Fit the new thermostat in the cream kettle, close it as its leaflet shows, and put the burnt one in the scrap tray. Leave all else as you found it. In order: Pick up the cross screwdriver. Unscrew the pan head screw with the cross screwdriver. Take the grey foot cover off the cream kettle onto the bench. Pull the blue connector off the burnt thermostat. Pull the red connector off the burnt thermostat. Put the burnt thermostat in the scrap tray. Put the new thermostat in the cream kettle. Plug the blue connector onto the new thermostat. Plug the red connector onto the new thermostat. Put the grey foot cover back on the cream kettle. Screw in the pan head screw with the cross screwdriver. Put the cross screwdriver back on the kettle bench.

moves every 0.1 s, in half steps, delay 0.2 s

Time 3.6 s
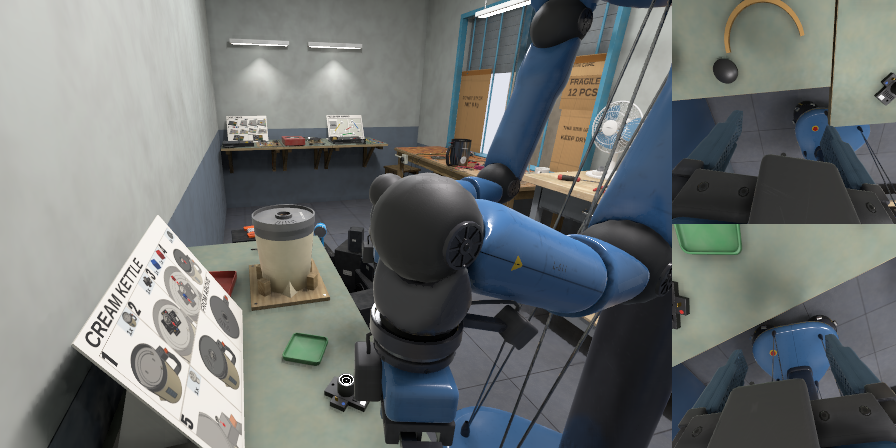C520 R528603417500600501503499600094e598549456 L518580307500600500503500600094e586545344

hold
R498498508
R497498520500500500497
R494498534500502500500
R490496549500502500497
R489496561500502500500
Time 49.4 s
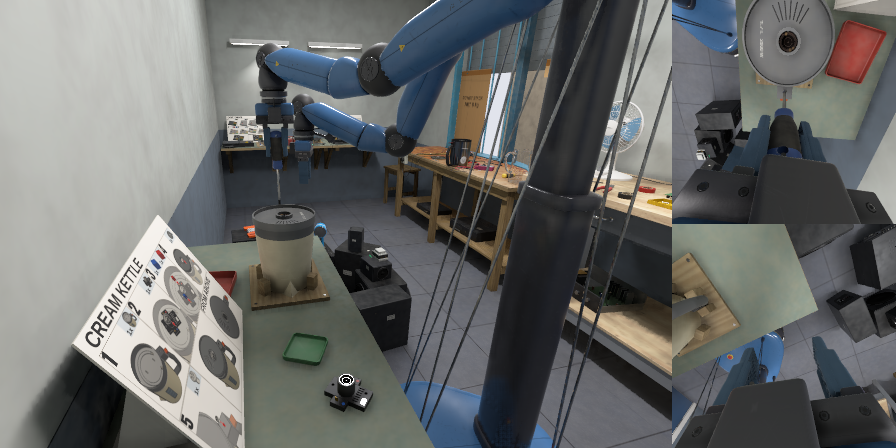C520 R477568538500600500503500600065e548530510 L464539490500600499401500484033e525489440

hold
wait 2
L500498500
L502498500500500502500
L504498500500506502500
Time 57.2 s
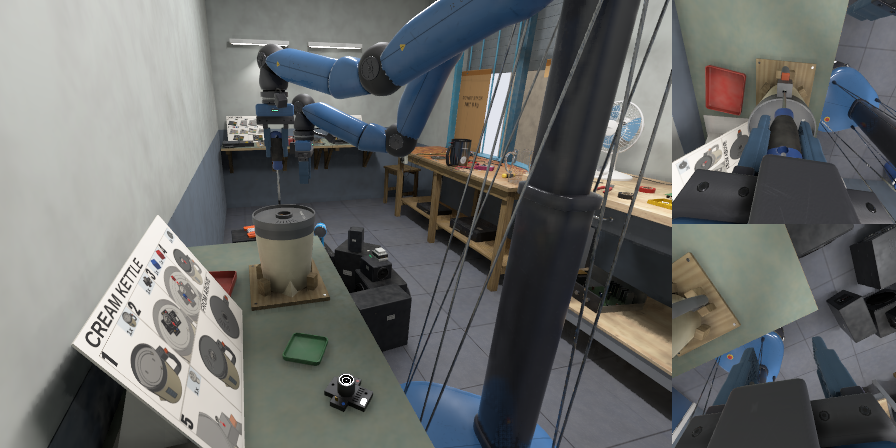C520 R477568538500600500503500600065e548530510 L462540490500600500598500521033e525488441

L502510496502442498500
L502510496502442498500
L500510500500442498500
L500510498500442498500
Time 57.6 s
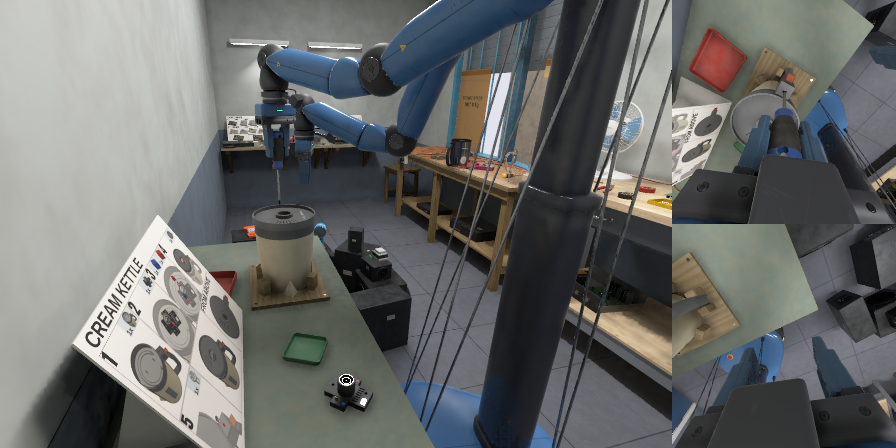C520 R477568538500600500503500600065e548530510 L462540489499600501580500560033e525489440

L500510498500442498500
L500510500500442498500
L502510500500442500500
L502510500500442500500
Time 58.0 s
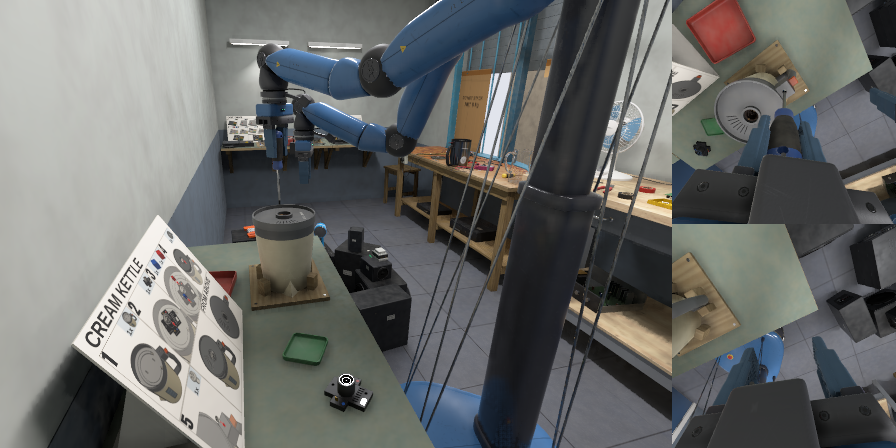C520 R477568538500600500503500600065e548530510 L462540489500600501547500588033e525489440

L500510498500442498500
L500510498500442498500
L502510498500442500500
L502510500500442500500
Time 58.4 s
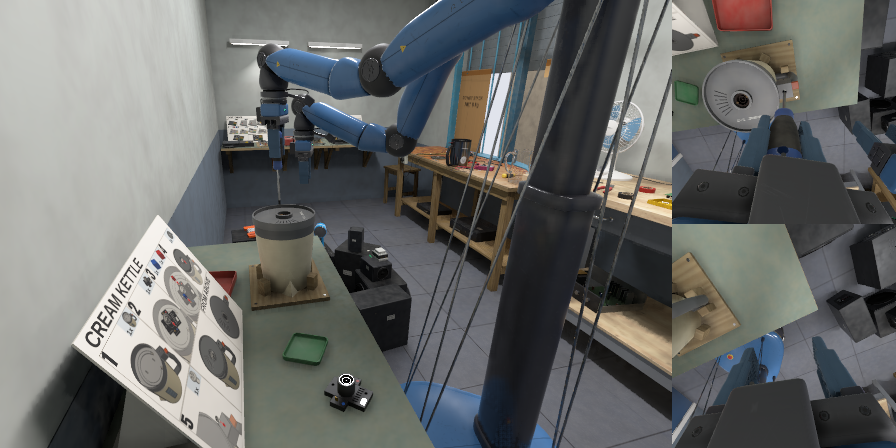C520 R477568538500600500503500600065e548530510 L463540489500600501505500600033e525489440

L502510500500442500500
L502510500500442500500
L502510500500442500500
L500510498500442498500
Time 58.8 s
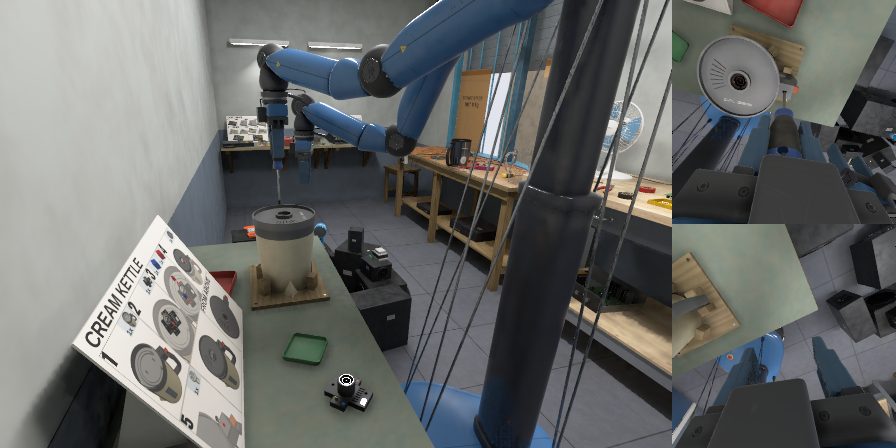C520 R477568538500600500503500600065e548530510 L463540489499600500463499593033e525489440

L500510498500442498500
L502512500500442500500
L502512498500442500500
L502510498500442500500
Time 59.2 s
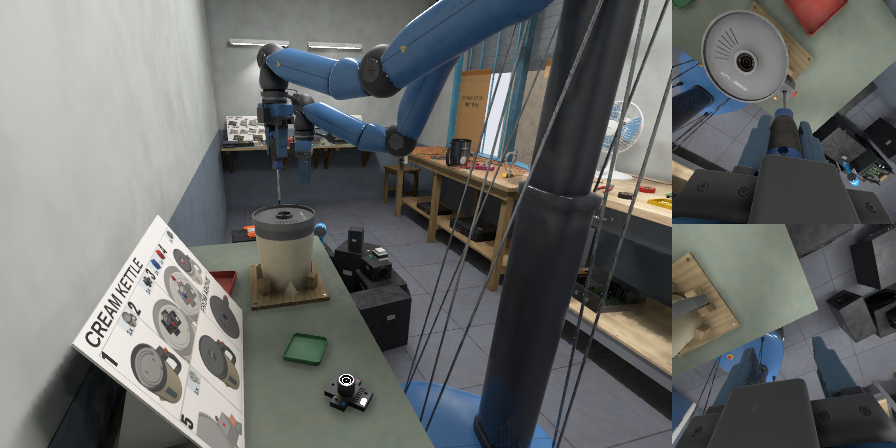C520 R477568538500600500503500600065e548530510 L463540489499600500427499568033e525489440

L500510498500442498500
L500510498500442498500
L502512498500442500500
L502512498500444500500
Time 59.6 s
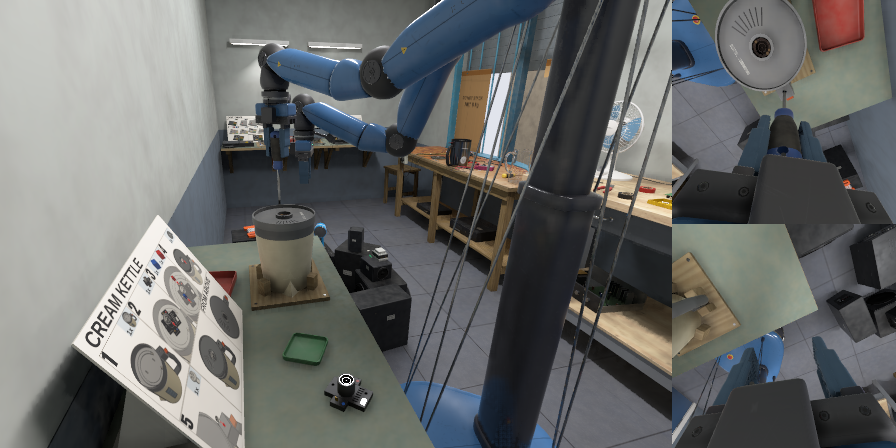C520 R477568538500600500503500600065e548530510 L464540489499600500405499531033e526490440

L504508498500448500500
L500502498500470498500
L500498500498494498500
L500498500498506498500
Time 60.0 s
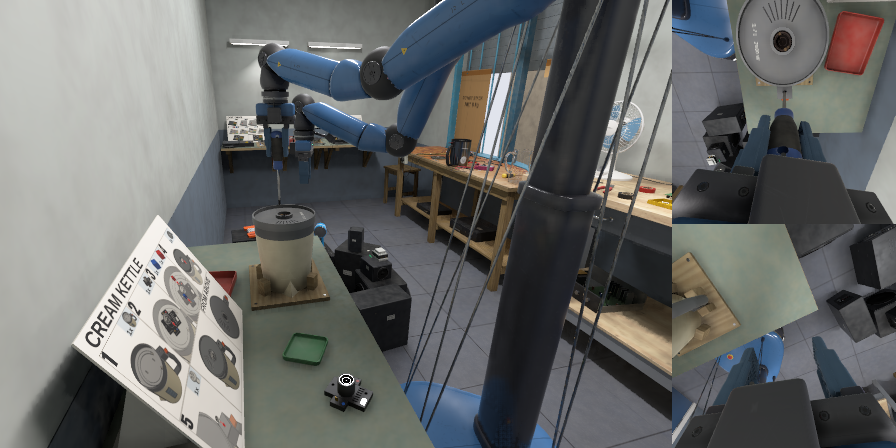C520 R477568538500600500503500600065e548530510 L464540489498600500400499490033e526491440

L502498498500508500500
L502496498
L502494498500502500500
L502494500
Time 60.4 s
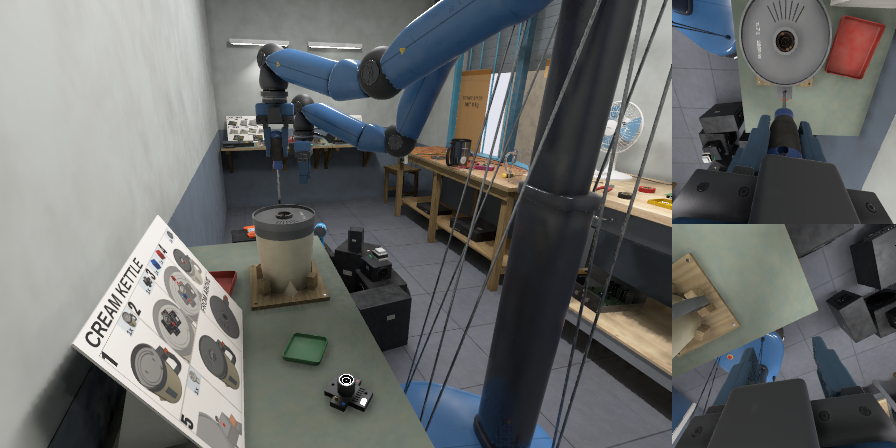C520 R476568538500600500503500600065e548530510 L464540489499600500400499490033e526490440

L500496500
L500496500
hold
hold
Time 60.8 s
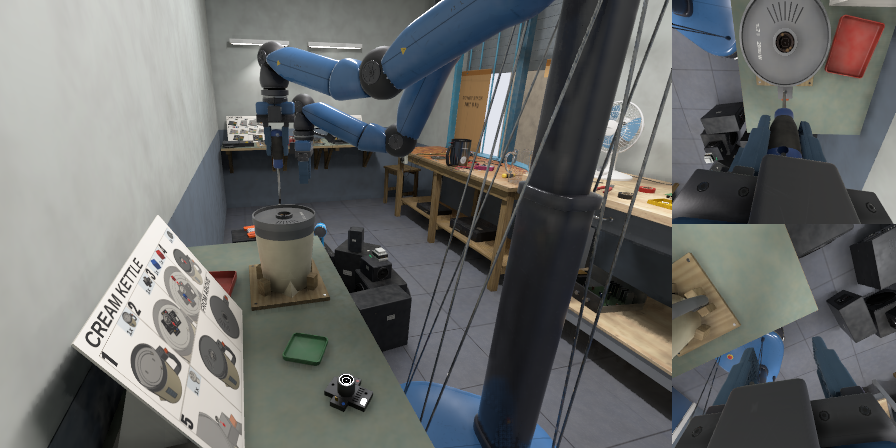C520 R477568538500600500503500600065e548530510 L464539489499600500400499491033e526490440

hold
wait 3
L500500502498506500500
L500500502498536500500
L500498500500568500500
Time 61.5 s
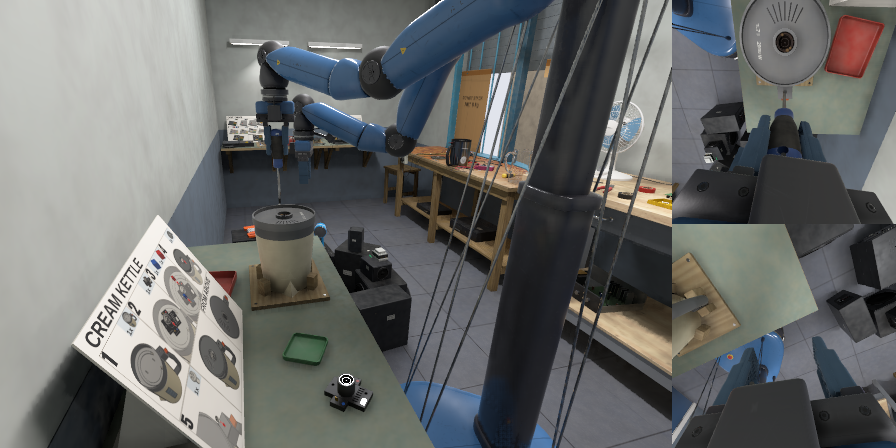C520 R477568538500600500503500600065e548530510 L464538489499600500400499491033e526490440

L500498500500580500500
L502498500500582500500
L502498500500584500500
L502498500500584500500
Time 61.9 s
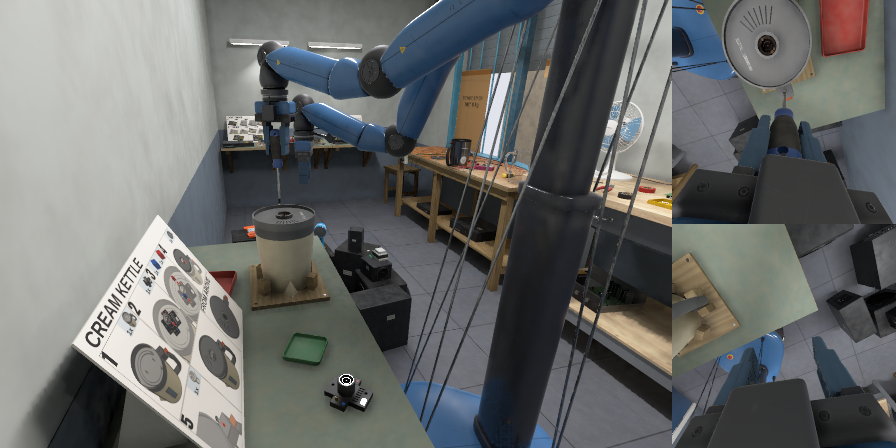C520 R477568538500600500503500600065e548530510 L464539489499600499406499533033e525489440

L502498498500584500500
L500500498500584500500
L500500500500584500500
L500498500500584500500
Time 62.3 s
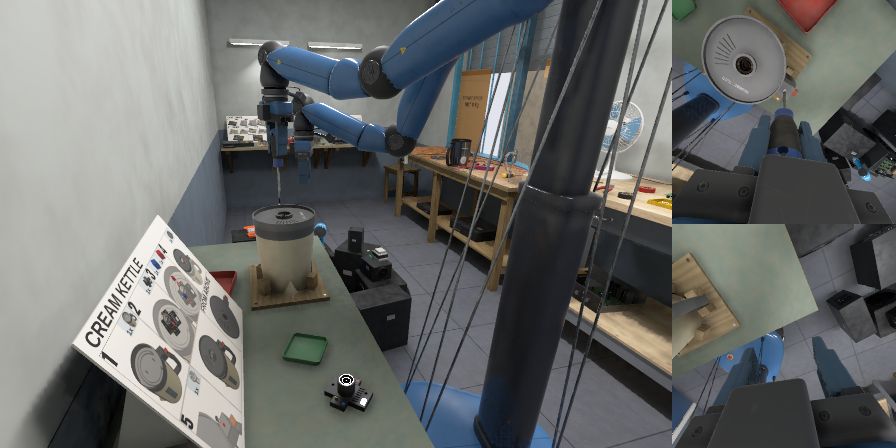C520 R477568538500600500503500600065e548530510 L464538489499600500444499583033e526490440

L500498500500584500500
L500498498500584500500
L500498498500584500500
L502498502498584500500
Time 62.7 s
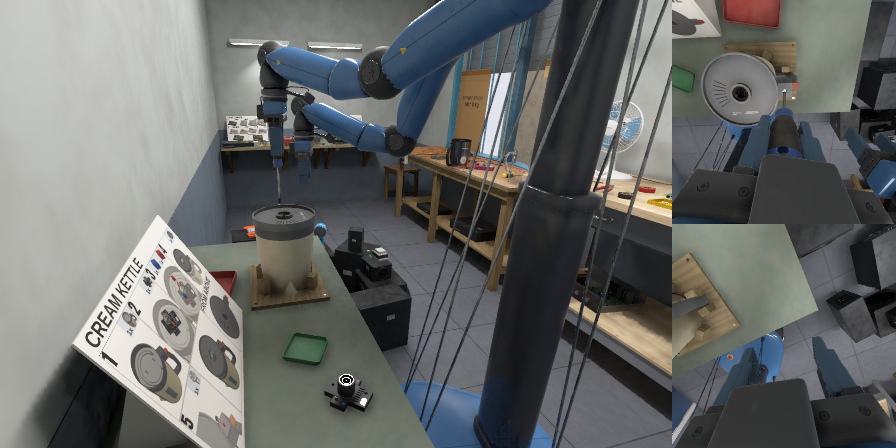C520 R477568538500600500503500600065e548530510 L463538489499600501505499600033e526490440

L502498502498584500500
L502498500500584500500
L502500500500584500500
L500500498500584500500
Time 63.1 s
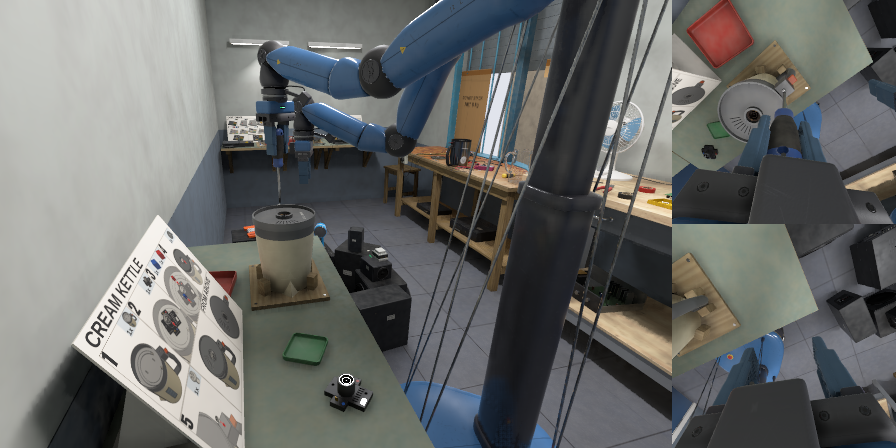C520 R477568538500600500503500600065e548530510 L463538489500600500564500577033e526489440

L500498498500584500500
L500498500500578500500
L502500500500548500500
L502498500500516500500
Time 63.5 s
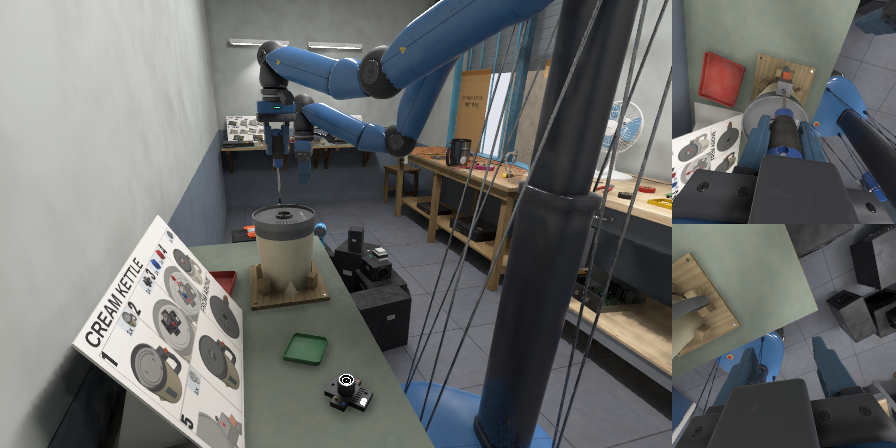C520 R477568538500600500503500600065e548530510 L463538489500600501597500523033e526490440

L500498500
hold
hold
hold
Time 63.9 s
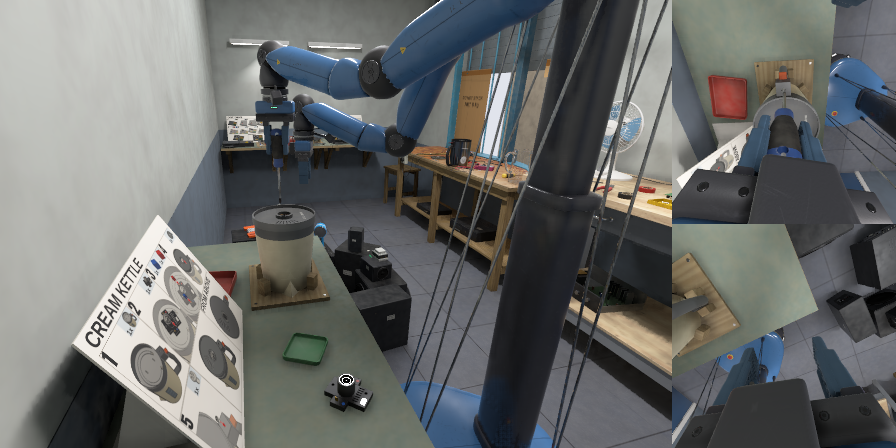C520 R477568538500600500503500600065e548530510 L463538489500600501600500502033e526490440

hold
hold
L500498502
hold
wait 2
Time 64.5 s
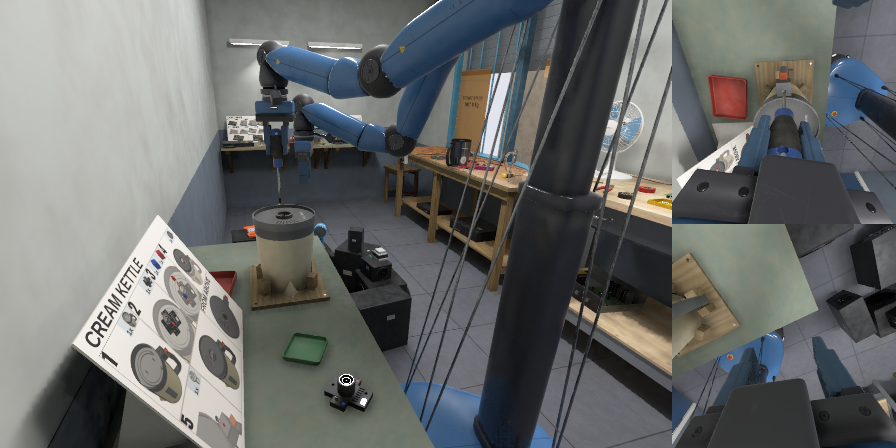C520 R477568538500600500503500600065e548530510 L462538490500600501600500502033e525489440

L500500500
hold
L500498500
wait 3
L500500500
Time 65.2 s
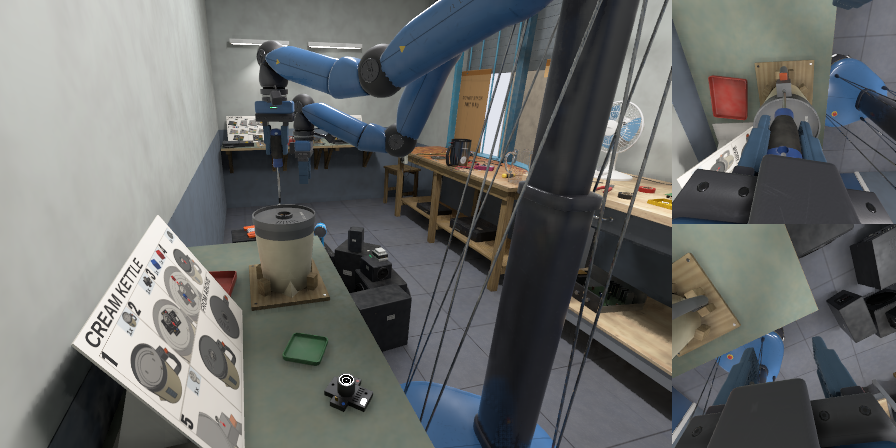C520 R477568538500600500503500600065e548530510 L462538490500600501600500502033e525489440

L500502500
L500504500
L502504498
L502504498
L502506500
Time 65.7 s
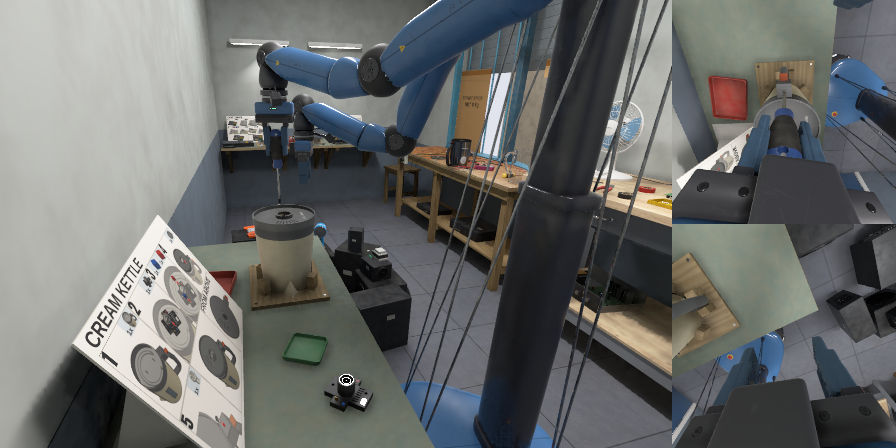C520 R477568538500600500503500600065e548530510 L462539490500600501600500502033e525489440

L502506502
hold
L500504500
hold
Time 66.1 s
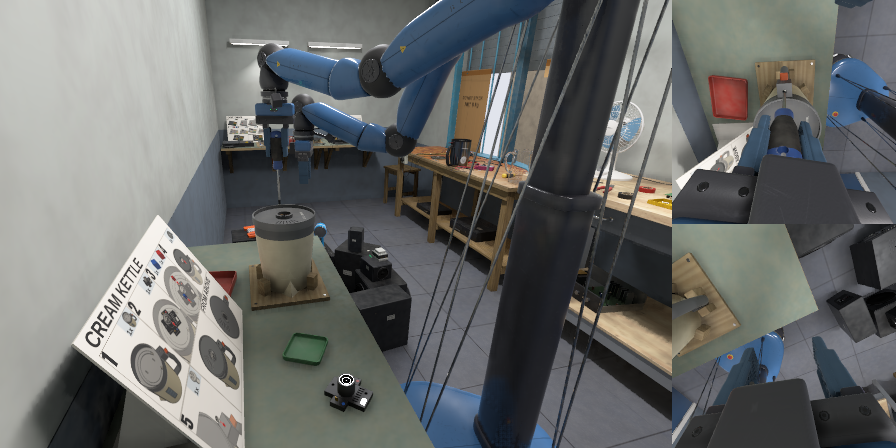C520 R477568538500600500502500600065e548530510 L462540490500600500600500502033e525489440

L500506500
hold
hold
hold
L500508500
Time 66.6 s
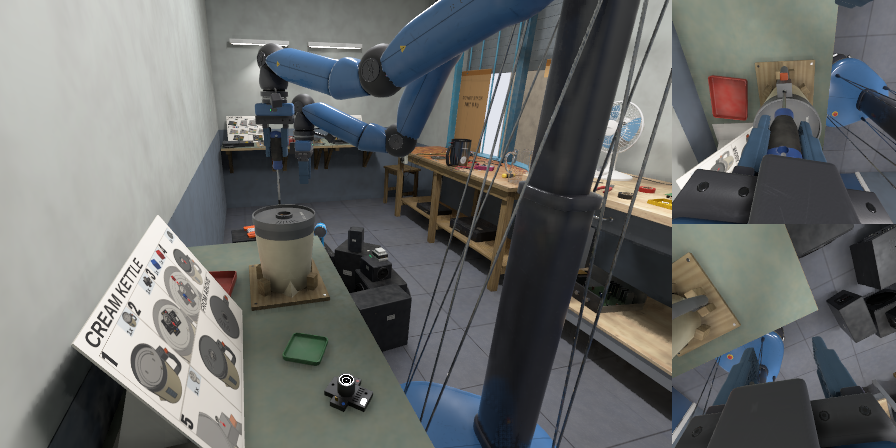C520 R477568538500600500503500600065e548530510 L462540490500600500600500502033e525489440

hold
L502510500500488500500
L502510500500468500500
L500510500500452498500
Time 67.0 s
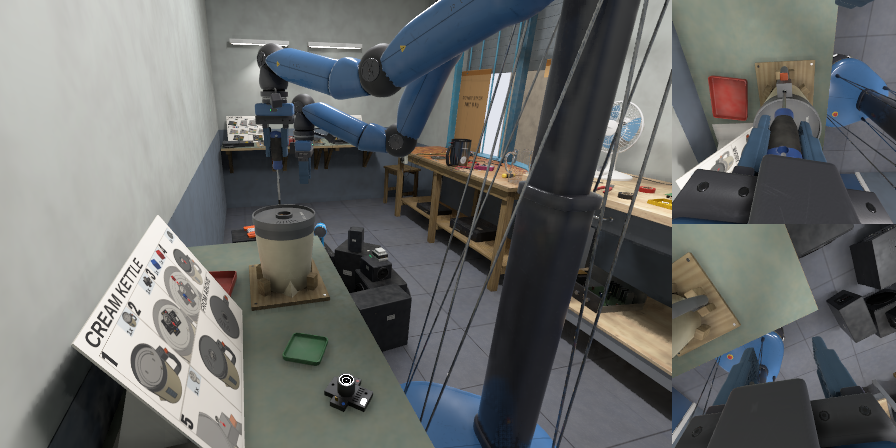C520 R477568538500600500503500600065e548530510 L462540490500600500600500502033e525489440

L500510500500448498500
L498510498500448498500
L502510500500446500500
L502510498500446500500
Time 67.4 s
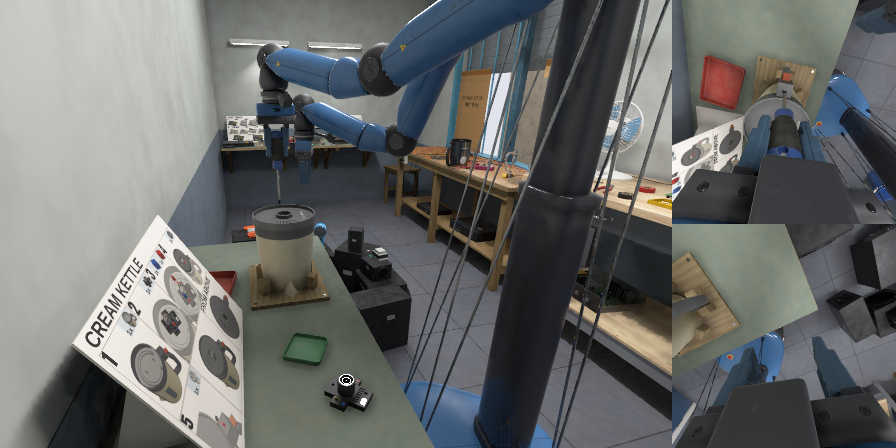C520 R477568538500600500503500600065e548530510 L462540490500600501595500532033e525489440

L502510498500446500500
L500510498500446498500
L498510500500446498500
L502510500500448500500
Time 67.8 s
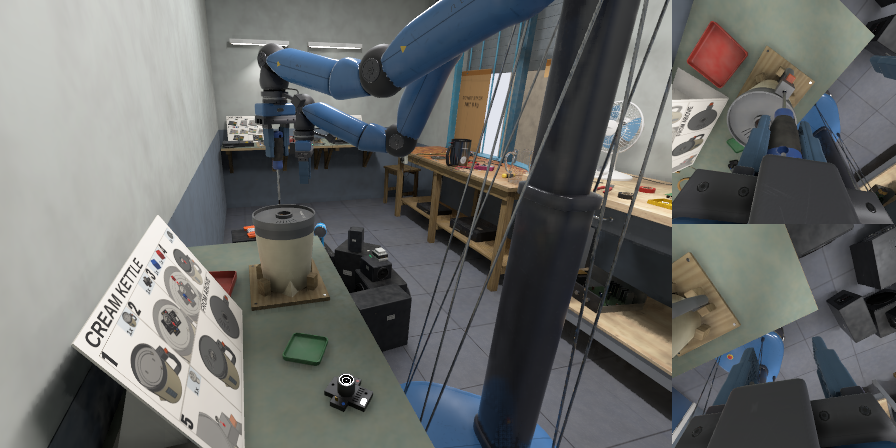C520 R477568538500600500503500600065e548530510 L462540489499600501574500567033e525489440

L502510498500448500500
L502510498500446500500
L498510498500446498500
L498510498500446498500
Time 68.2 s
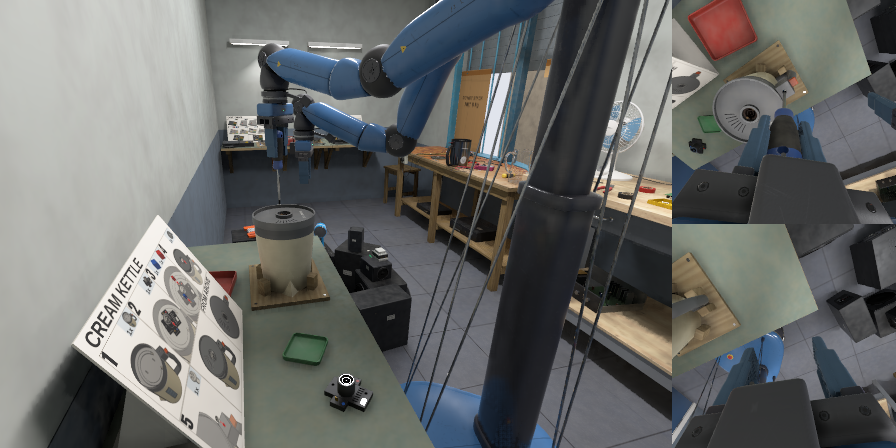C520 R477568538500600500503500600065e548530510 L463540489499600501543500590033e525489440

L502510498500446500500
L500510498500446500500
L500510500500446500500
L500510498500448500500
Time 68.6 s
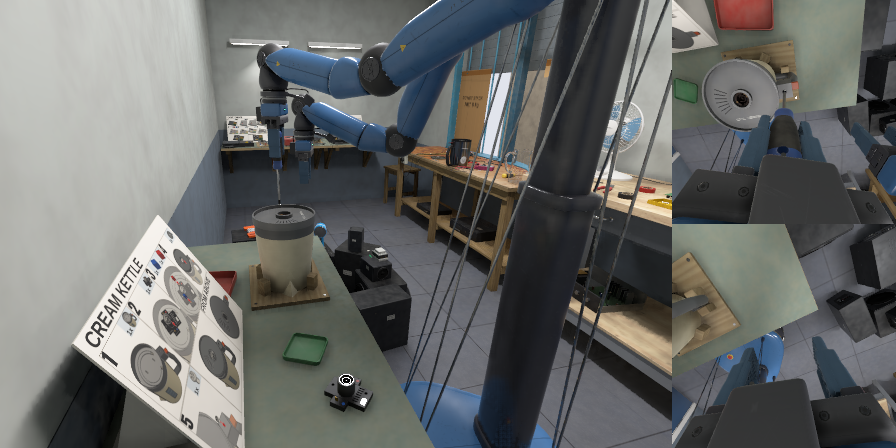C520 R477568538500600500503500600065e548530510 L463540489499600500504500600033e525489440

L500510498500448500500
L500510498500446500500
L500510498500446500500
L500510498500446500500
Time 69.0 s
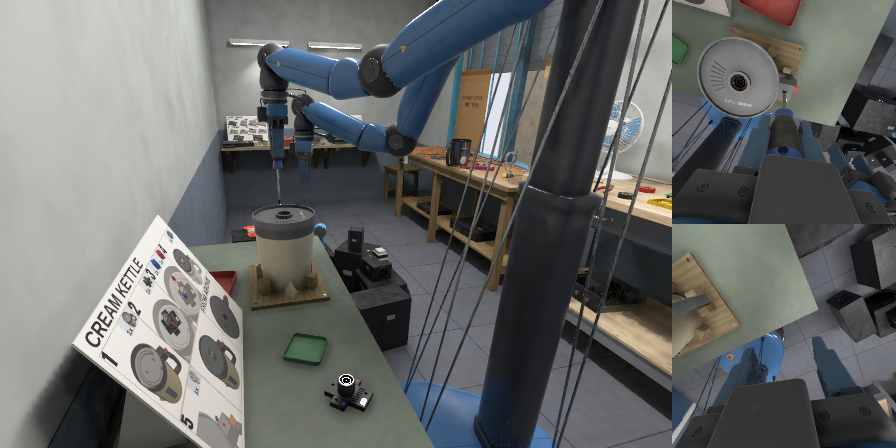C520 R477568538500600500503500600065e548530510 L463540489499600500465499594033e525489440

L500510498500446500500
L500510498500446500500
L500510498500446500500
L500510498500448500500
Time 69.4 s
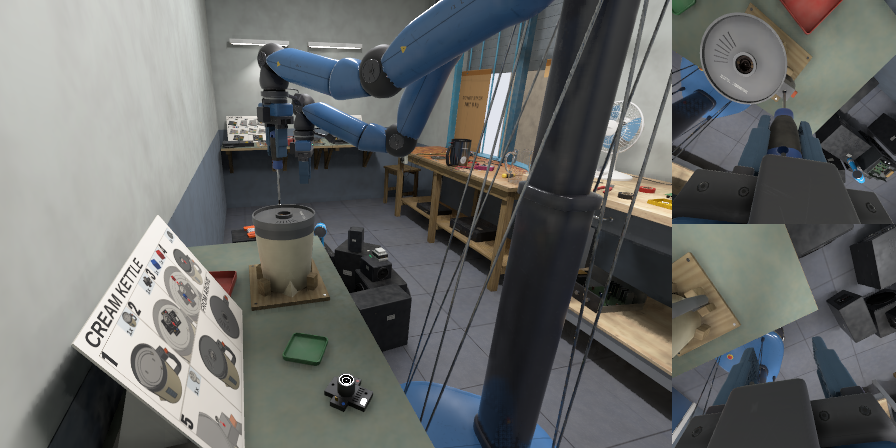C520 R477568538500600500503500600065e548530510 L463539489499600500431499572033e525489440

L500510502498448500500
L498510500498446498500
L500510498500446500500
L500512498500446500500
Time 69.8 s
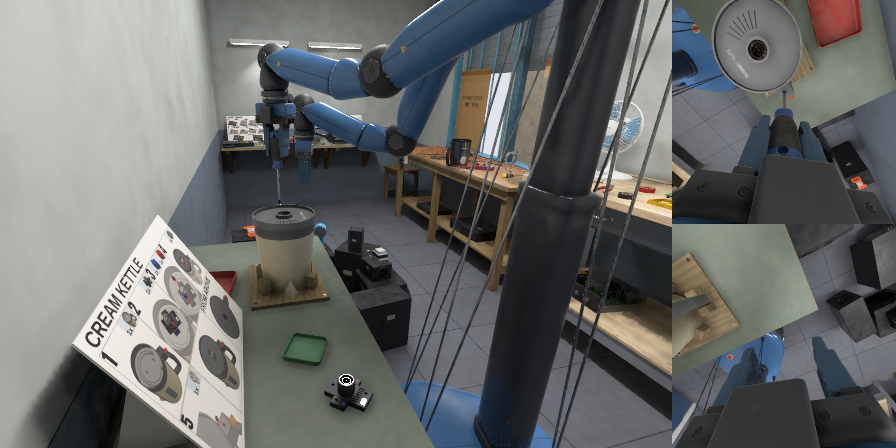C520 R477568538500600500503500600065e548530510 L464539489499600500408499540033e525489440

L500510498500446500500
L500504498500460500500
L500498498500486500500
L500498498500504500500
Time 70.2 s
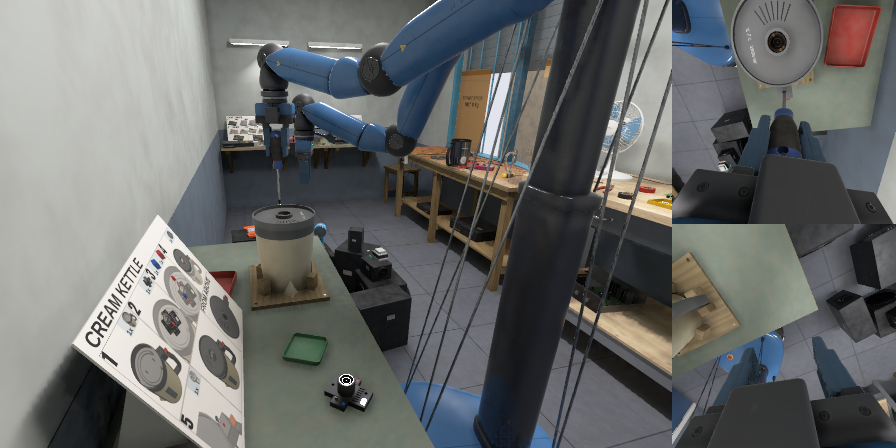C520 R477568538500600500503500600065e548530510 L464539490499600499400499500033e525489440

L500498500500508500500
L500496500500506500500
hold
L500494498
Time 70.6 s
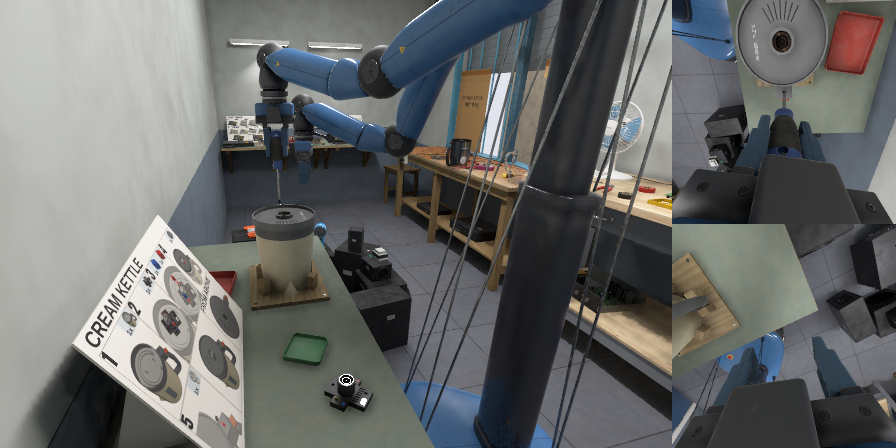C520 R476568538500600500503500600065e548530510 L464539489500600499400500497033e525489440

L500494498
L500496500
hold
L502498500
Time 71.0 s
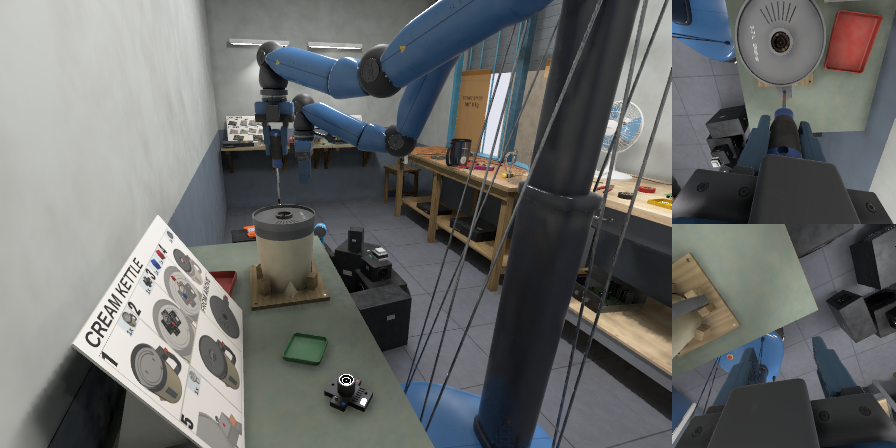C520 R477568538500600500503500600065e548530510 L463538489499600499400499498033e525489440

hold
hold
hold
L500498500
hold
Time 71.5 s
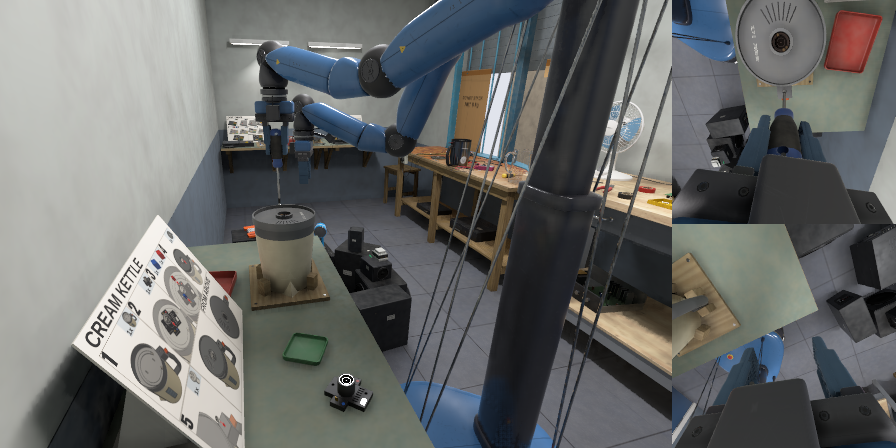C520 R477568538500600500503500600065e548530510 L464538489500600499400500498033e525489440

hold
L504498500500520502500
L504498500500554502500
L502500498500576500500
L498500500500582498500
L500500500500584500500
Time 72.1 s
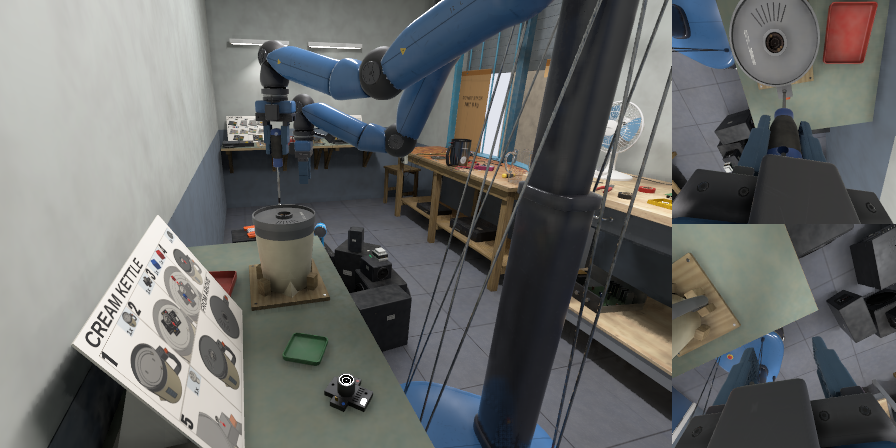C520 R477568538500600500503500600065e548530510 L464538489499600500402499517033e526490440

L500500500500584500500
L502500498500584500500
L502498500500584500500
L502498500500584500500
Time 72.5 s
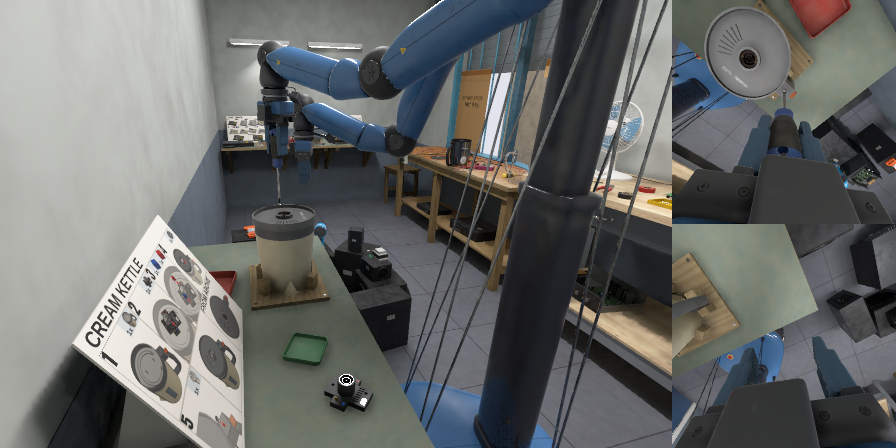C520 R477568538500600500503500600065e548530510 L463538489499600500431499572033e526490440

L502498500500584500500
L502500498500584500500
L500500498500584500500
L500498500500584500500
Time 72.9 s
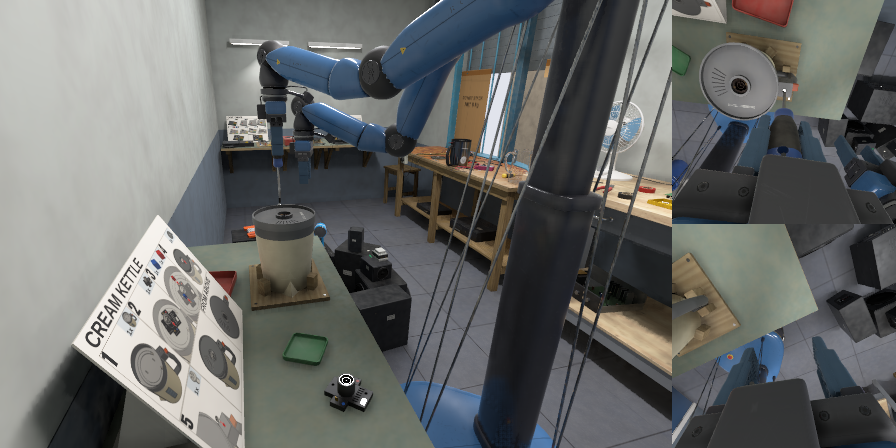C520 R477568538500600500503500600065e548530510 L463538489499600501488499599033e526490440

L500498500500584500500
L502498502498584500500
L500498502498584500500
L500500500500584500500
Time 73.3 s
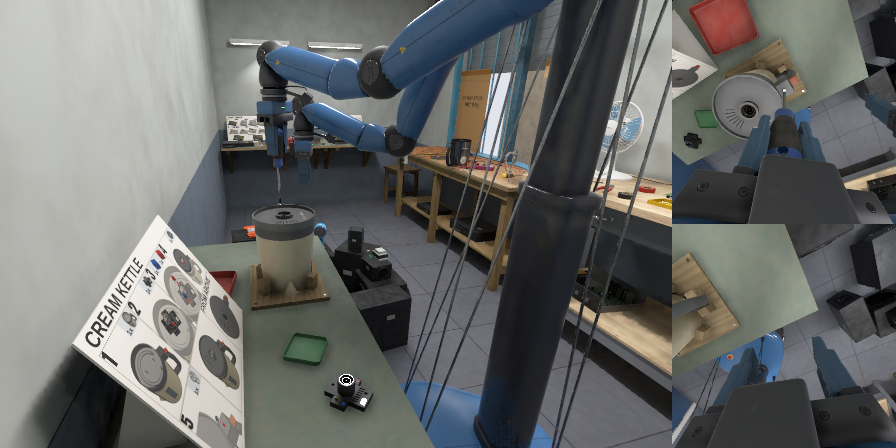C520 R477568538500600500503500600065e548530510 L463538489500600501550499587033e525490440

L500498500500582500500
L502498498500584500500
L502498498500584500500
L500500498500564500500
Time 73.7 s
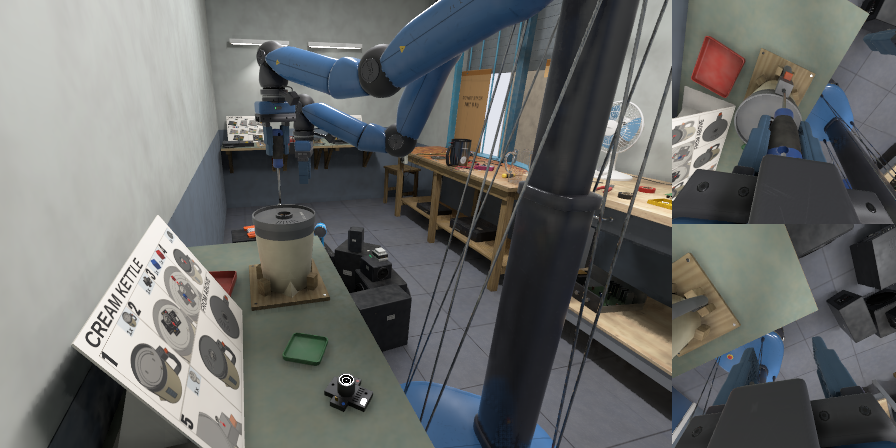C520 R477568538500600500503500600065e548530510 L463538489501600500592499540033e525489440

L500500500500530500500
L500498500500508500500
hold
hold
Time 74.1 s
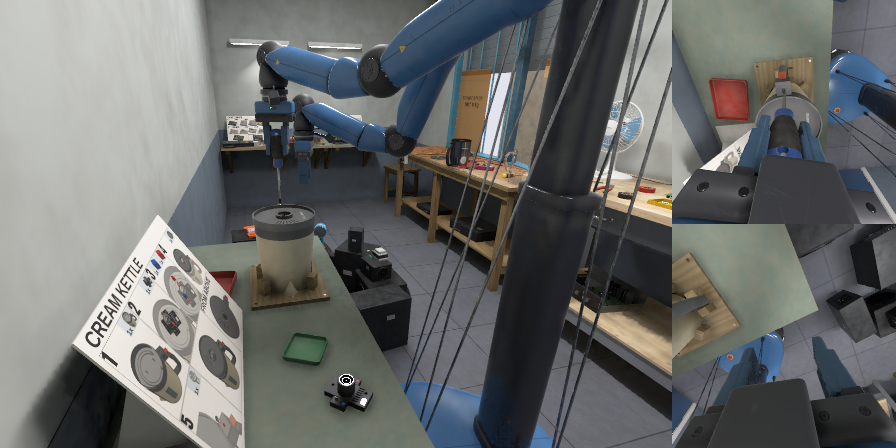C520 R477568538500600500503500600065e548530510 L463538489501600500600499496033e525489440

hold
hold
L500498502
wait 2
L502500502
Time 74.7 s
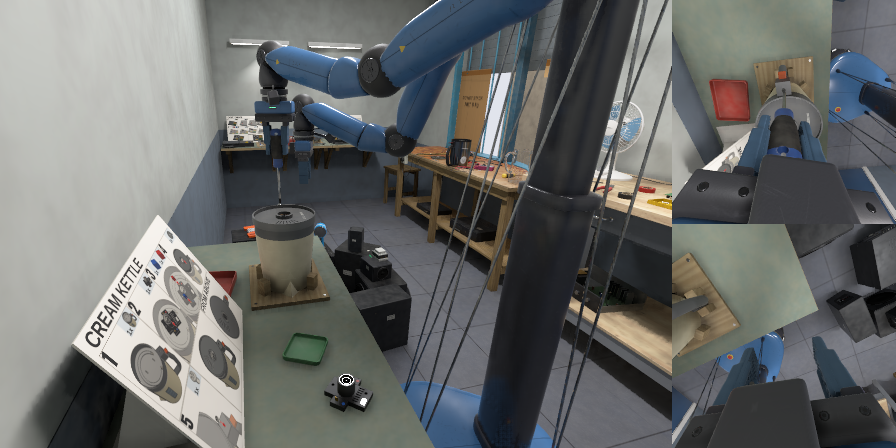C520 R477568538500600500503500600065e548530510 L462538489501600500600499495033e525489440

hold
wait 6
L500498498
L498498498
hold
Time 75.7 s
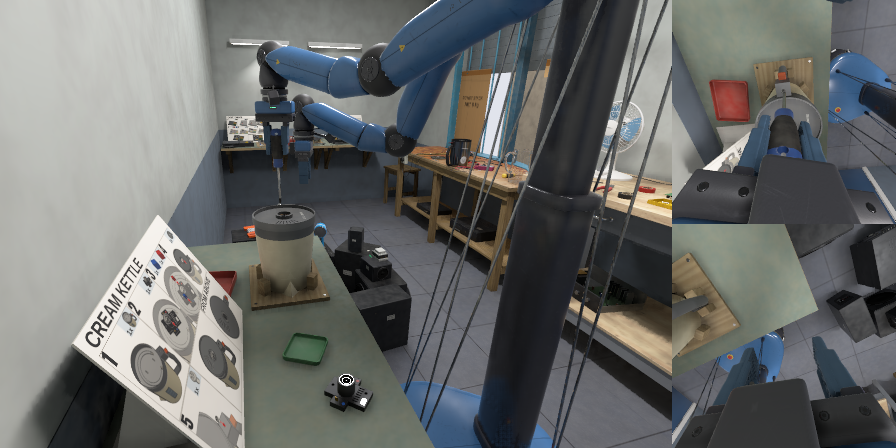C520 R477568538500600500503500600065e548530510 L463538490501600500600499495033e525489441

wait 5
L502500500
L502502500
L502504500
L502506500
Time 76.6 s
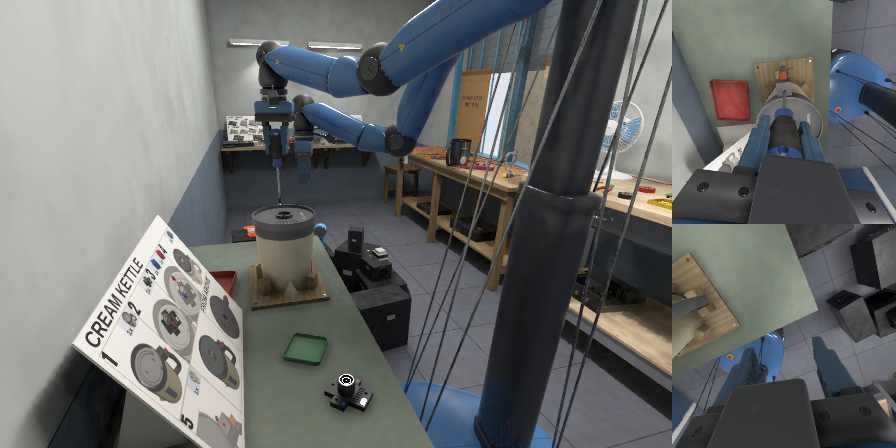C520 R477568538500600500503500600065e548530510 L462538490501600500600499495033e525488440

L502506500
hold
hold
L502506500
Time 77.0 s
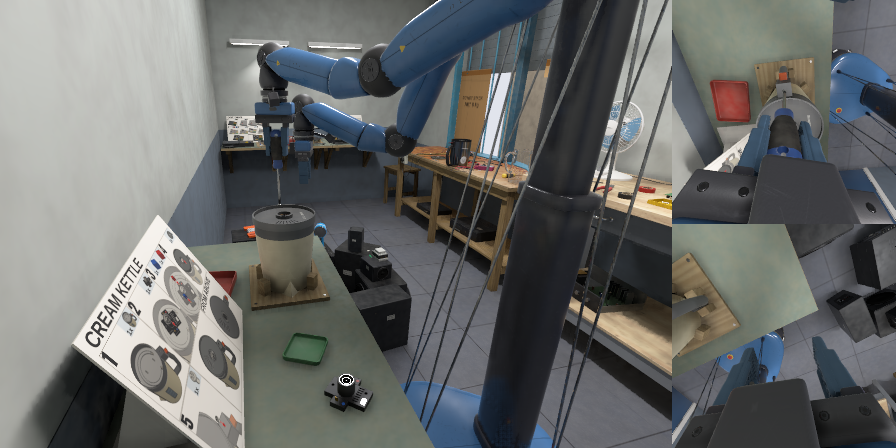C520 R477568538500600500503500600065e548530510 L462539490500600500600500495033e525489440

hold
hold
hold
hold
